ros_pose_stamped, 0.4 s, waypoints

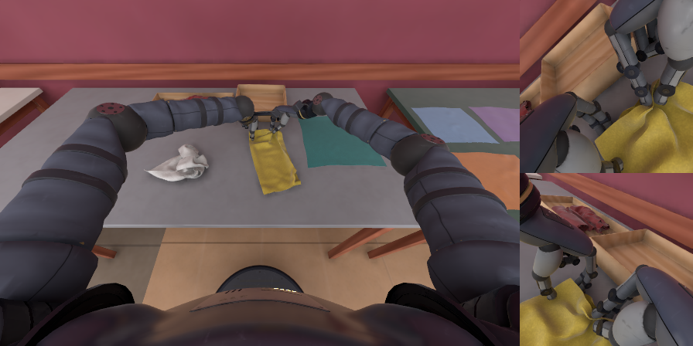R 701 -56 37, -11 44 -89, 82 55 17, 0, tips 15 36 125, 24 48 125, 7 50 125, -10 43 56, -22 42 51. L 693 28 16, 1 0 -100, -100 9 -1, 34, tips 15 -22 124, 24 -70 126, 7 -71 125, -10 -40 66, -22 -39 60. Base. Head 0 54. Camera 122 0 522, 58 0 -81, 0 -100 0
right_pose: {position: {x: 0.7013, y: -0.0564, z: 0.0372}, orientation: {x: -0.442, y: -0.866, z: -0.177, w: 0.152}}
right_gripper: {position: 0.0000}
right_thumb: {thumb_x: 0.0149, thumb_y: 0.0356, thumb_z: 0.1251}
right_index: {index_x: 0.0241, index_y: 0.0475, index_z: 0.1248}
right_middle: {middle_x: 0.0068, middle_y: 0.0504, middle_z: 0.1254}
right_ring: {ring_x: -0.0102, ring_y: 0.0432, ring_z: 0.0560}
right_little: {little_x: -0.0220, little_y: 0.0421, little_z: 0.0509}
left_pose: {position: {x: 0.6928, y: 0.0279, z: 0.0158}, orientation: {x: -0.676, y: 0.737, z: -0.006, w: 0.003}}
left_gripper: {position: 0.0338}
left_thumb: {thumb_x: 0.0146, thumb_y: -0.0221, thumb_z: 0.1244}
left_index: {index_x: 0.0240, index_y: -0.0705, index_z: 0.1256}
left_middle: {middle_x: 0.0065, middle_y: -0.0714, middle_z: 0.1255}
left_ring: {ring_x: -0.0103, ring_y: -0.0400, ring_z: 0.0656}
left_little: {little_x: -0.0217, little_y: -0.0392, little_z: 0.0596}
base: {forward: 0.0000, left: 0.0000, turn_left: 0.000}
head: {pan: -0.001, tilt: 0.950}

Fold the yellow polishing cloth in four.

right_pose: {position: {x: 0.7026, y: -0.0564, z: 0.0368}, orientation: {x: -0.442, y: -0.866, z: -0.176, w: 0.153}}
right_thumb: {thumb_x: 0.0161, thumb_y: 0.0503, thumb_z: 0.1205}
right_index: {index_x: 0.0220, index_y: 0.0421, index_z: 0.1228}
right_middle: {middle_x: 0.0060, middle_y: 0.0448, middle_z: 0.1230}
right_ring: {ring_x: -0.0106, ring_y: 0.0426, ring_z: 0.0557}
right_little: {little_x: -0.0216, little_y: 0.0421, little_z: 0.0509}
left_pose: {position: {x: 0.6864, y: 0.0285, z: 0.0126}, orientation: {x: -0.676, y: 0.737, z: -0.006, w: 0.004}}
left_gripper: {position: 0.0178}
left_thumb: {thumb_x: 0.0151, thumb_y: -0.0296, thumb_z: 0.1245}
left_index: {index_x: 0.0240, index_y: -0.0604, index_z: 0.1257}
left_middle: {middle_x: 0.0065, middle_y: -0.0618, middle_z: 0.1255}
left_ring: {ring_x: -0.0103, ring_y: -0.0399, ring_z: 0.0655}
left_little: {little_x: -0.0209, little_y: -0.0395, little_z: 0.0588}
base: {forward: 0.0001, left: 0.0000, turn_left: 0.000}
